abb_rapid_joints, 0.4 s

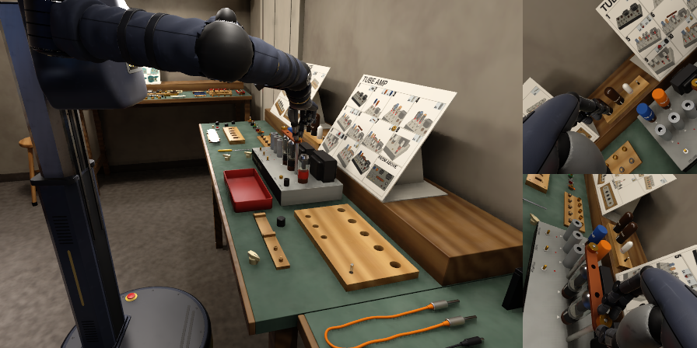R joints 83 25 -98 86 93 -37 -13, 564 31 182, 4 9 -100, 34 94 10, 11, tips 15 33 124, 24 58 125, 6 61 125, -10 40 59, -21 40 54. L joints 33 74 -18 129 63 -84 43, 458 330 314, 0 0 -100, -100 0 0, 96, tips 15 12 123, 21 -106 124, 4 -106 125, -13 -107 122, -28 -104 102. Torso joints 790. Base. Camera 400 -915 450, 6 92 -38, 100 -6 0
T_ROB_R: MoveAbsJ [82.6,25.2,-97.7,85.9,92.8,-36.7,-13.4], vmax, fine, tool0;
T_ROB_R: g_MoveTo 11.1;
T_ROB_R: Set_thumb [14.6,33.2,124.3];
T_ROB_R: Set_index [24.5,57.9,125.2];
T_ROB_R: Set_middle [6.3,60.6,125.1];
T_ROB_R: Set_ring [-9.7,40.2,59.1];
T_ROB_R: Set_little [-21.2,39.7,53.9];
T_ROB_L: MoveAbsJ [32.7,73.5,-17.6,129.4,63.3,-84.3,42.7], vmax, fine, tool0;
T_ROB_L: g_MoveTo 96.0;
T_ROB_L: Set_thumb [15.0,12.0,123.1];
T_ROB_L: Set_index [21.1,-105.7,124.2];
T_ROB_L: Set_middle [4.0,-106.2,125.3];
T_ROB_L: Set_ring [-12.6,-106.9,121.5];
T_ROB_L: Set_little [-28.2,-104.4,102.2];
Set_torso [790.2];
Set_base [0.0,0.0,0.0];

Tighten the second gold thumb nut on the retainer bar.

T_ROB_R: MoveAbsJ [82.4,25.3,-98.6,96.2,53.7,-43.4,42.7], vmax, fine, tool0;
T_ROB_R: g_MoveTo 0.0;
T_ROB_R: Set_thumb [16.8,49.7,119.1];
T_ROB_R: Set_index [22.5,49.8,122.2];
T_ROB_R: Set_middle [5.9,53.2,121.9];
T_ROB_R: Set_ring [-9.8,41.3,56.9];
T_ROB_R: Set_little [-21.2,40.7,51.9];
T_ROB_L: MoveAbsJ [32.7,73.6,-17.6,129.3,63.4,-84.3,42.7], vmax, fine, tool0;
